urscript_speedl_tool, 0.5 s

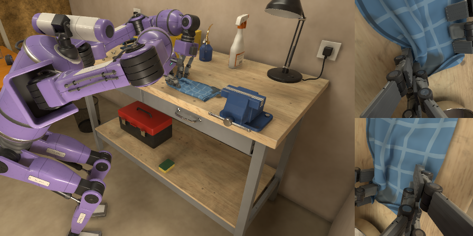R -16 480 1026, 29 90 33, -61 44 -66, 0. L 20 477 1113, -16 97 -17, -75 -24 -62, 0. Camera 1397, 0 55 84, 100 0 0

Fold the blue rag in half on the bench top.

speedl(in_tool([0.000, 0.026, -0.011, 0.00, 0.00, 0.00]), a=5) # right
rq_move(255) # right
speedl(in_tool([0.000, 0.000, 0.000, 0.00, 0.00, 0.00]), a=5) # left
rq_move(249) # left
